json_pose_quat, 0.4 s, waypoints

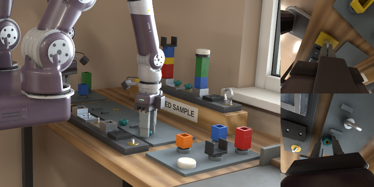R 395 -158 27, 0 0 -100, 88 48 0, 31. L 308 251 65, 0 0 -100, 93 36 0, 8. Base. Camera -397 -1258 448, 56 80 -22, 83 -56 4
{"right": {"position": [0.395, -0.158, 0.027], "rotation": [0.002, -0.508, -0.861, 0.000], "gripper": 0.031}, "left": {"position": [0.308, 0.251, 0.065], "rotation": [0.002, -0.567, -0.824, 0.001], "gripper": 0.008}, "base": [0.000, 0.000, 0.000]}

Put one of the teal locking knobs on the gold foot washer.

{"right": {"position": [0.395, -0.158, 0.042], "rotation": [0.000, -0.514, -0.858, 0.002], "gripper": 0.000}, "left": {"position": [0.309, 0.251, 0.064], "rotation": [0.001, -0.563, -0.826, 0.000], "gripper": 0.000}, "base": [0.000, 0.000, 0.001]}
